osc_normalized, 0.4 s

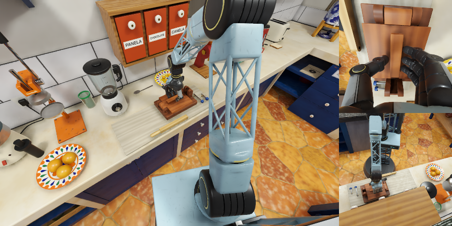R 693 15 104, 2 0 -100, 92 39 2, 33, tips 0 -29 175, 30 28 178, 0 28 178, -30 28 178. Camera 15 188 796, 61 -12 -78, -20 -98 0

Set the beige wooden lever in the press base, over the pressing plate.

[-0.312, 0.087, 0.148, 0.017, -0.026, -0.015, 0.41, 0.000, -0.002, 0.007, 0.000, 0.000, 0.000, 0.000, 0.007, 0.000, 0.000, 0.000, 0.000]
